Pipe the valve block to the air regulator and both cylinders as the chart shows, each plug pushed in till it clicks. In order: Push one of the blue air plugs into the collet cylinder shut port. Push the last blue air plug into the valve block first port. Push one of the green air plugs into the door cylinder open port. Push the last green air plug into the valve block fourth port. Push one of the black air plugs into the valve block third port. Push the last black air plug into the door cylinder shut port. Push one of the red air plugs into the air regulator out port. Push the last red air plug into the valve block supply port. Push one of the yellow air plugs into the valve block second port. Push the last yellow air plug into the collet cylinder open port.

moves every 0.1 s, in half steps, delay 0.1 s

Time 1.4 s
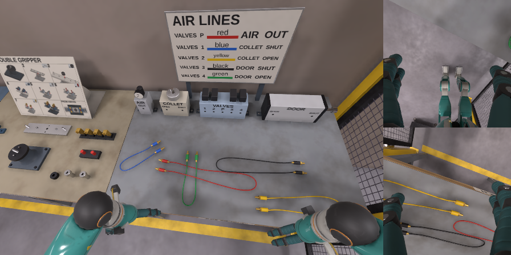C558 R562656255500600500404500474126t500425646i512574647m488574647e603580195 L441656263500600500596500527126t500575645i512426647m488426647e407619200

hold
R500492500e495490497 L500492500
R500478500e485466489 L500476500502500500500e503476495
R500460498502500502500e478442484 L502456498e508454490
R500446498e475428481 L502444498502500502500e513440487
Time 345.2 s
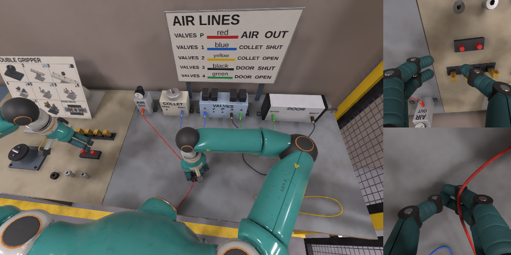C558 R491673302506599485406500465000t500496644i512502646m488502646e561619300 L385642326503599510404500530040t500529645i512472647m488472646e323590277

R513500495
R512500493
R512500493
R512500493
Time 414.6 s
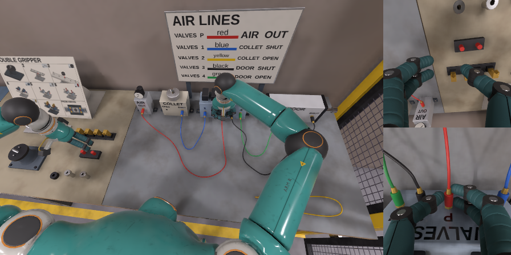C558 R521669368504599515400503509013t500485645i512515646m488516647e563611299 L386642326503599510404500530040t500529645i512472647m488472646e323590277

Rt500497501i500503501
Ri500501500m500500499
Rt500501500i500499500
Rm500499500
hold
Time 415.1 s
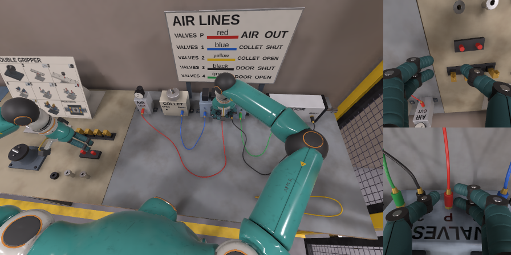C558 R521669368504599515400503509019t500481646i512518647m488517647e563611299 L386642326503599510404500530040t500529645i512472647m488472646e323590277

hold
R500492500
R500482500
R499474498
R499472494
R497472479
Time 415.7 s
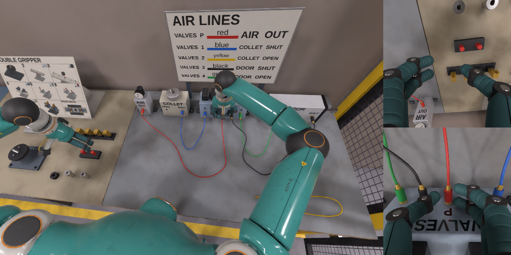C558 R521665368504599515400503509019t500481646i512518647m488517647e563608299 L386642326503599510404500530040t500529645i512472647m488472646e323590277

R496472465
R494478453500494500500
R494488446500488500500
R501496444497478499500
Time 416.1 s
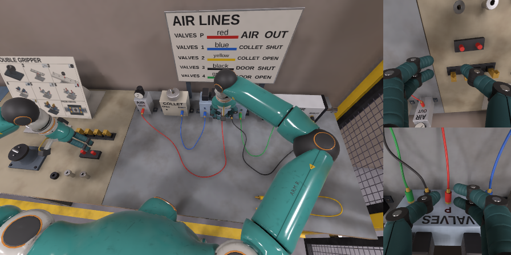C558 R520660360504599516400503506019t500481646i512518647m488517647e568606294 L386642326503599510404500530040t500529645i512472647m488472646e323590277

R506500446496470500500
R513502446496466500500
R517502444497464499500
R519502445497466499500
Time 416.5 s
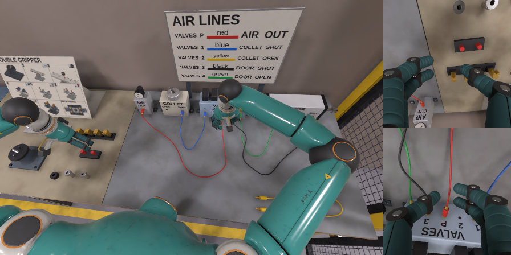C558 R521660349501599515401503487019t500481646i512518647m488517647e574605288 L386642326503599510404500530040t500529645i512472647m488472646e323590277

R524504445497466499500
R528502445497466499500
R530502444496466500500
R531504445496466500500
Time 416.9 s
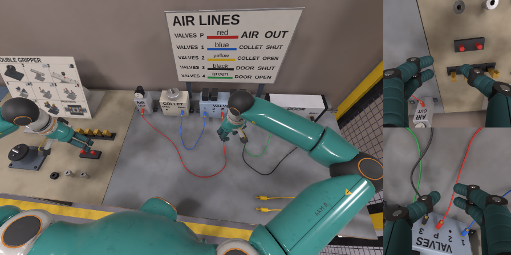C558 R527660335498599513409504459019t500481646i512518647m488517647e583604275 L386642326503599510404500530040t500529645i512472647m488472646e323590277

R534504446497466499500
R534504446497464499500
R531504445497464499500
R528506445497466499500
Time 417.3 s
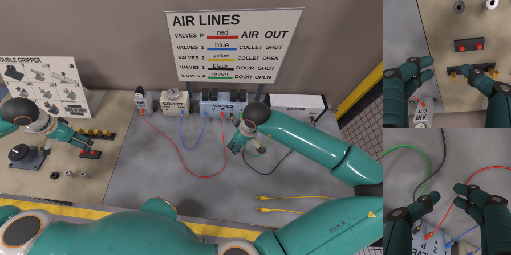C558 R534661324495599510423503436019t500481646i512518647m488517647e589601262 L386642326503599510404500530040t500529645i512472647m488472646e323590277

R527506446497466499500
R527506446497466499500
R525506447497466499500
R522508446497466499500
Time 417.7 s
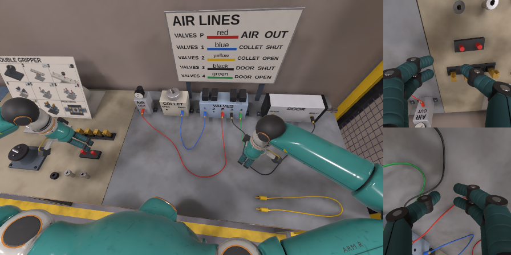C558 R539662313494600508439503421019t500481646i512518647m488517647e591598252 L386642326503599510404500530040t500529645i512472647m488472646e323590277

R520512447496466500500
R520514447496466500500
R520514447497466499500
R520516447497466499500
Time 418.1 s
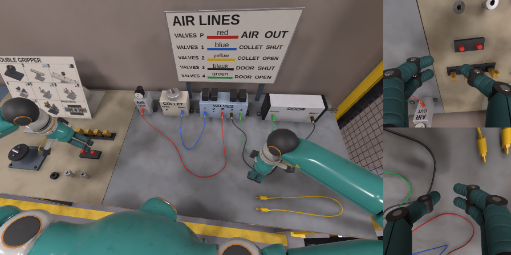C558 R544665300493600503465501406019t500481646i512518647m488517647e591592237 L386642326503599510404500530040t500529645i512472647m488472646e323590277

R519518448497466499500
R519518452497468499500
R518516455497472499500
R515516462499482498500
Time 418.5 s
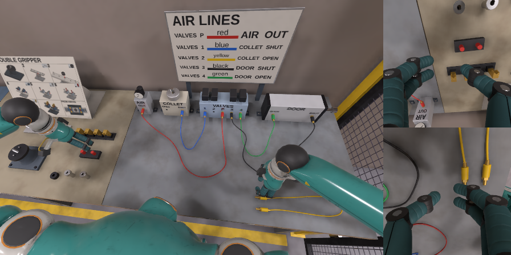C558 R548668290493600500486499401019t500481646i512518647m488517647e590588229 L386642326503599510404500530040t500529645i512472647m488472646e323590277

R512514468500492500500
R509510476
R508506482
Re500502491
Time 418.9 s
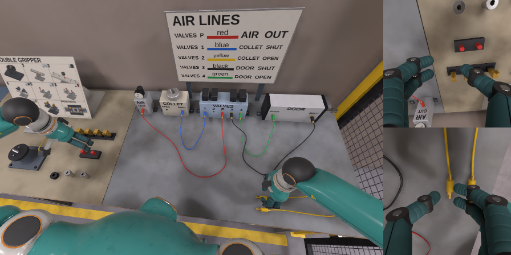C558 R551671282493600499494499400019t500481646i512518647m488517647e587583222 L386642326503599510404500530040t500529645i512472647m488472646e323590277

hold
hold
hold
R500504500
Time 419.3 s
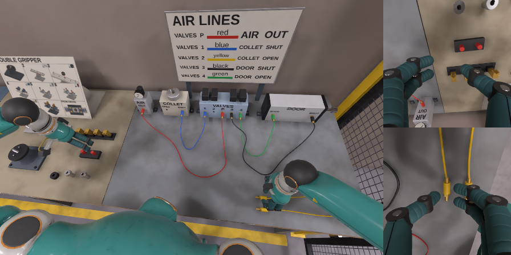C558 R551671282493600499494499400019t500481646i512518647m488517647e587584221 L386642326503599510404500530040t500529645i512472647m488472646e323590277

R502510499
R501514502
R501516502500498500500
R500516500
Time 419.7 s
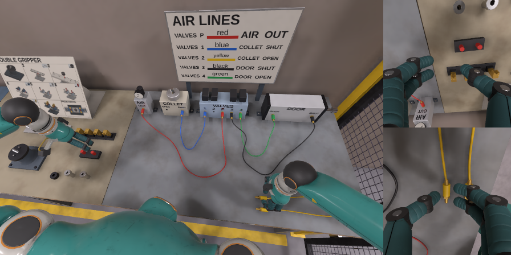C558 R551674282493600499494499400019t500481646i512518647m488517647e588585223 L386642326503599510404500530040t500529645i512472647m488472646e323590277

R502516499
R500516500
R500516500
R500514500
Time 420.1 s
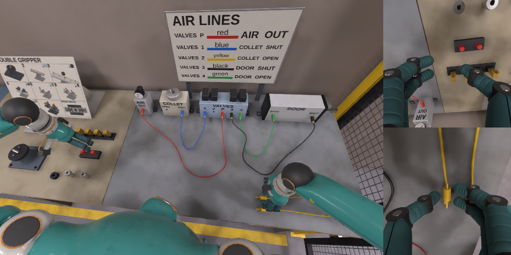C558 R551677282493600499495499400019t500481646i512518647m488517647e588586224 L386642326503599510404500530040t500529645i512472647m488472646e323590277

R500510500
hold
hold
Rt500504500i500496500m500496500
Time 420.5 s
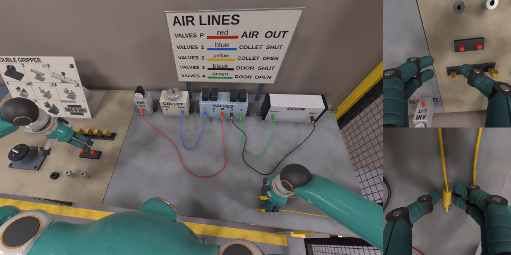C558 R551679282493600499495499400019t500481646i512518647m488517647e589586225 L385642326503599510404500530040t500529645i512472647m488472646e323590277

Rt500505500i500495500m500495500
Rt500505500m500495500
R500504500t500505500i500495500m500495500
Rt500505500i500494500m500495500
Rt500501500m500499500
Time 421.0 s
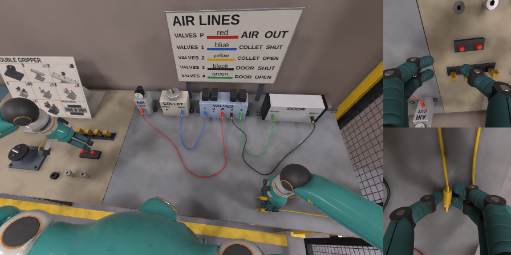C558 R551679281493600499495499400011t500486646i512516647m488512647e589586225 L385642326503599510404500530040t500529645i512472647m488472646e323590277

R501504502500500500500i500494499
Ri500493499
Ri500493499
hold
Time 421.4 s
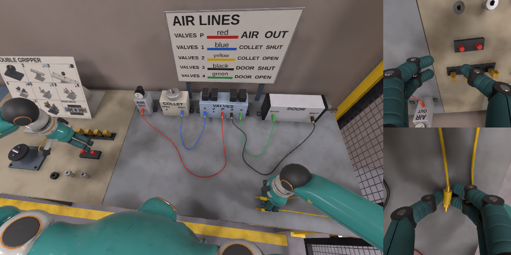C558 R551679281493600498495498400009t500486646i512513647m488512647e589586225 L385642326503599510404500530040t500529645i512472647m488472646e323590277

Rt500503499i500498499m500497499
Rt500507497i500495498m500494498
Rt500509496i500494497m500493497
hold
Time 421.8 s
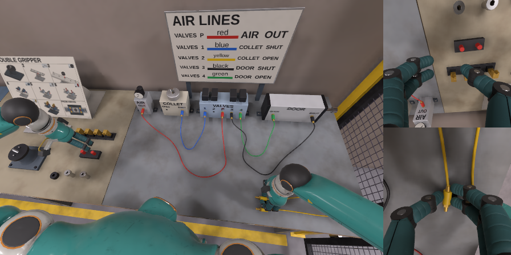C558 R551679281493600498495498400008t500487645i512513647m488512647e589586225 L385642326503599510404500530040t500529645i512472647m488472646e323590277

Ri500493498
Ri500494498
hold
hold
R500496504
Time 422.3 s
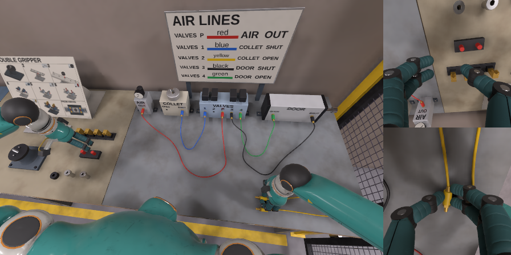C558 R551679281493600499495498400007t500488645i512512646m488512647e589586225 L385642326503599510404500530040t500529645i512472647m488472646e323590277

R499490505
R499484505
R499482505
R499484503
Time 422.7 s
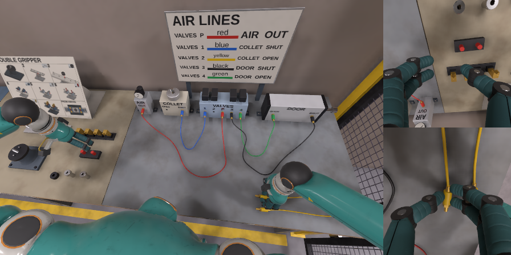C558 R551676283493600499495499400007t500488645i512512646m488511647e589586225 L386642326503599510404500530040t500529645i512472647m488472646e323590277

R499486503
hold
R499498503
hold
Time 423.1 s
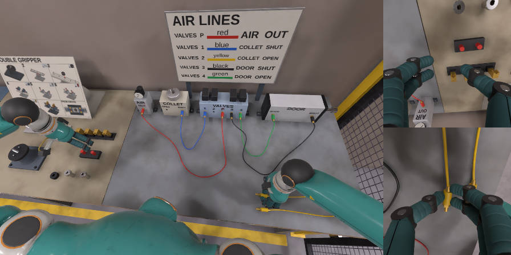C558 R551674283493600499495498400007t500488645i512512646m488511647e589586224 L386642326503599510404500530040t500529645i512472647m488472646e323590277

hold
R498498504500502500500
R493496508500506500500
R491492512500510500500
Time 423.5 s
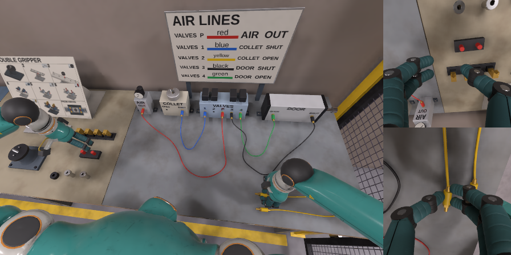C558 R550674284493600499493499400007t500488645i512512646m488511647e589586225 L386642326503599510404499530040t500529645i512472647m488472646e323590277

R487490514500512500500
R483490519500514500500
R479488524498518501500
R477486529498520501500
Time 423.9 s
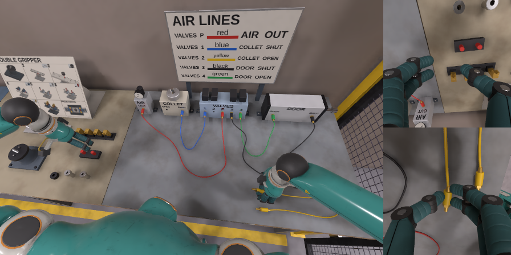C558 R547672287493600499484498401007t500488645i512512646m488511647e590588228 L386642326503599510404499530040t500529645i512472647m488472646e323590277

R474486531500522500500
R472486532501524502500
R473486534499526503500
R473486534498526501500
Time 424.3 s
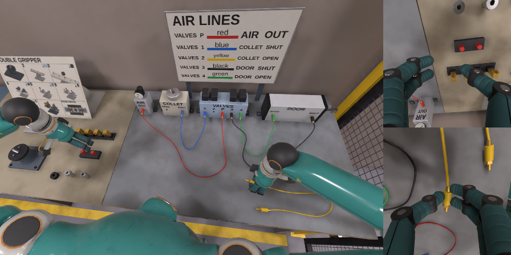C558 R541668295492600500465497406007t500488645i512512646m488511647e591593238 L386642326503599510404499530040t500529645i512472647m488472646e323590277

R471488535498524501500
R471490535500524500500
R471492535500526500500
R472494536501526502500
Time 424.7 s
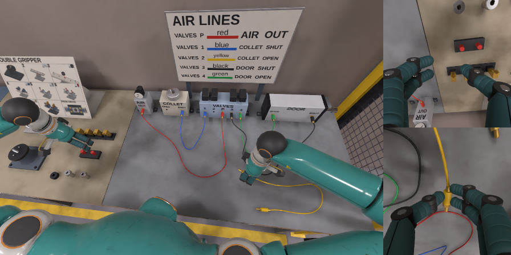C558 R535666303492600501448497415007t500488645i512512646m488511647e591597249 L386642326502599510404499530040t500529645i512472647m488472646e323590277

R471496535499524503500
R470498536498524501500e489514553
R468498537500526500500e486508552
R467496535500526500500e485512550
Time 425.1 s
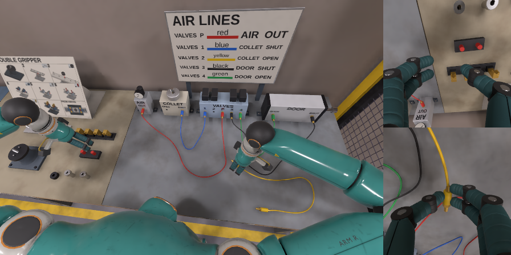C558 R529665310491600502435496425007t500488645i512512646m488511647e590600257 L386642326502599510404499530040t500529645i512472647m488472646e323590277

R467496535500524500500e486514547
R468498537499524503500
R468496537499526503500
R468498537498526501500
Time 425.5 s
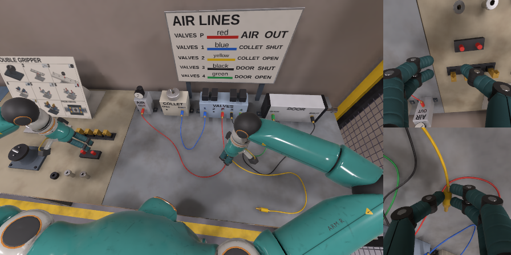C558 R521664318491600503420494441007t500488645i512512646m488511647e585603270 L386642326502599510404499530040t500529645i512472647m488472646e323590277

R470498536500524500500
R472498536500524500500
R475498537500526500500
R476498539501526502500
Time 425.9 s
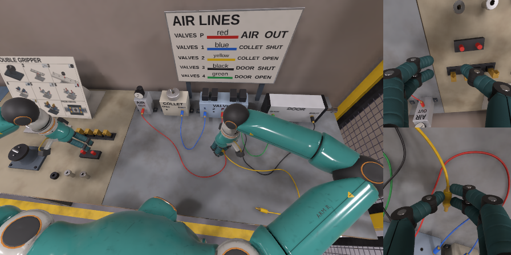C558 R516664325491600504411494455007t500488645i512512646m488511647e582605278 L386642326502599510404499530040t500529645i512472647m488472646e323590277

R479498540501524502500
R484500541498524501500
R485502543498526501500
R485504543501526502500
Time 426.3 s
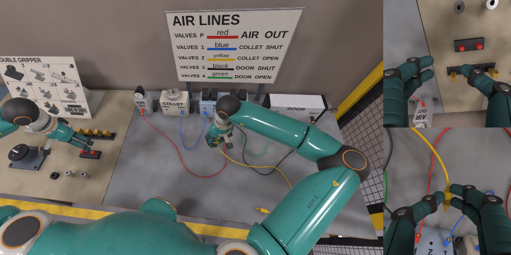C558 R511664336491600505403493475007t500488645i512512646m488511647e575607287 L386642326502599510404499530040t500529645i512472647m488472646e323590277

R488504544501524502500
R491506544500524500500
R492508546500524500500
R496508546500522500500
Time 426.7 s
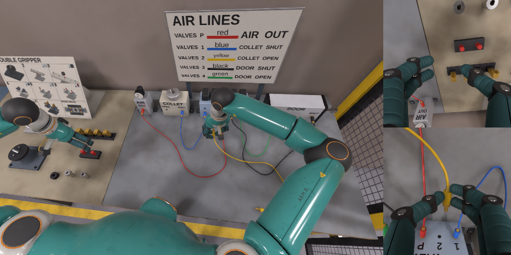C558 R509665344492599506401492491007t500488645i512512646m488511647e571608291 L386642326502599510404499530040t500529645i512472647m488472646e323590277

R499506547501516502500
R502504545501508502500
R503504542
R506504538
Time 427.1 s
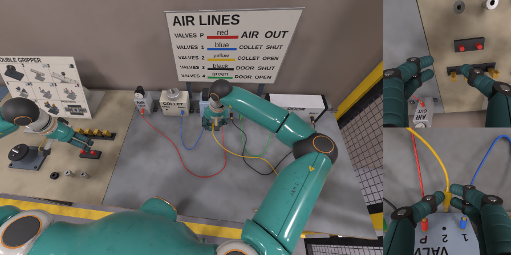C558 R509666355491599507400491501007t500488645i512512646m488511647e565610297 L386642326502599510404499530040t500529645i512472647m488472646e323590277

R505504534
R504504528
R504504523
R504502519
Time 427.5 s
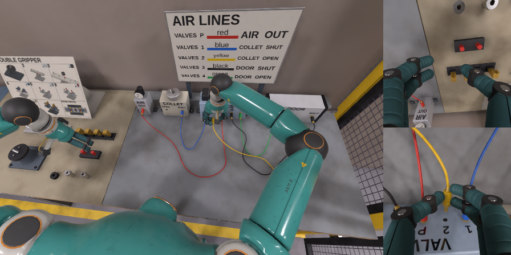C558 R510667362492599507400491500007t500488645i512512646m488511647e562611299 L386642326503599510404499530040t500529645i512472647m488472646e323590277

R501500513
R499500507
hold
hold
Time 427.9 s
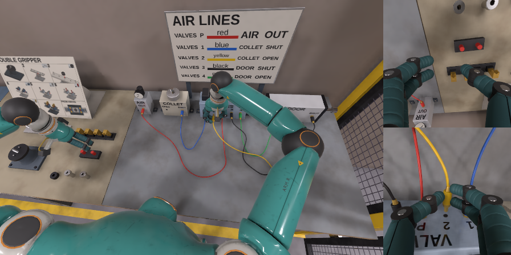C558 R510667363492599507400492500007t500488645i512512646m488511647e561611300 L386642326503599510404500530040t500529645i512472647m488472646e323590277

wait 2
R501500502
R502502503
R501502506499502498500
R499502507
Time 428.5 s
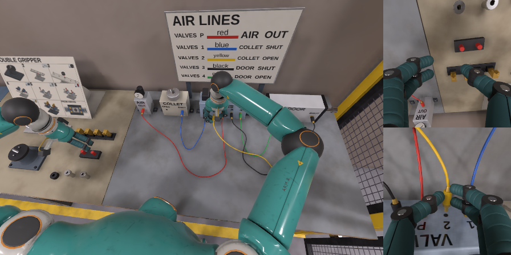C558 R511668364492599507400492501007t500488645i512512646m488511647e561611300 L386642326503599510404500530040t500529645i512472647m488472646e323590277

R499500507
R500500509
R502500508
R501500506
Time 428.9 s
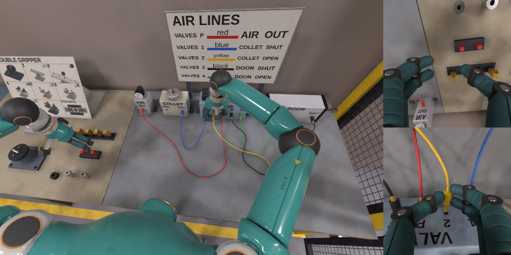C558 R511668366492599507400492501007t500488645i512512646m488511647e559612302 L386642326503599510404499530040t500529645i512472647m488472646e323590277

R501500506
R499500507
R499500507
R501500506
